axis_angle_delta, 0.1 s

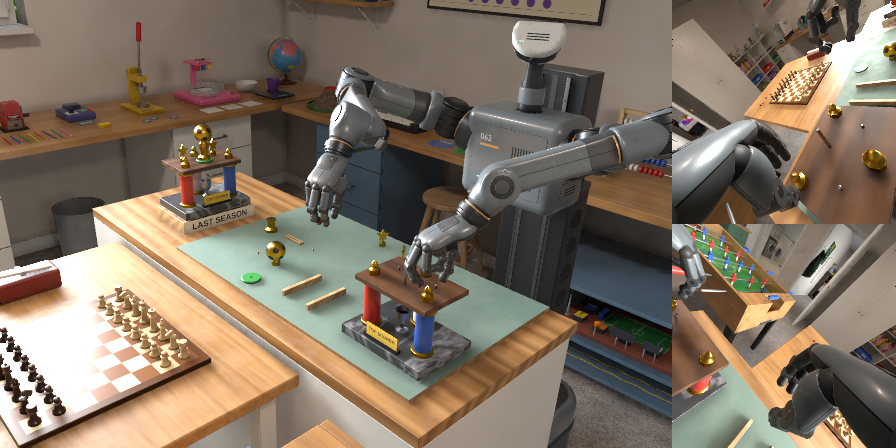R 655 -109 251, 0 0 -100, 97 25 0, 30, tips 17 24 124, 26 70 124, 6 70 124, -13 40 67. L 644 178 215, 3 -1 -100, -85 52 -3, 35, tips 17 -21 123, 26 -73 124, 6 -72 124, -13 -40 66. Base. Camera 1521 832 799, -63 -66 -40, -73 68 2

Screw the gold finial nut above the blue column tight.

right position: 0.0 0.0 0.0; gripper: 3.0; thumb: 0.0 0.0 0.0; index: 0.0 0.0 0.0; middle: 0.0 0.0 0.0; ring: 0.0 0.0 0.0
left position: 0.3 -0.2 -2.1; gripper: 3.1; thumb: 0.0 -0.2 0.0; index: 0.0 0.2 0.0; middle: 0.0 0.2 0.0; ring: 0.0 0.0 0.0
base: 0.0 0.0 0.0
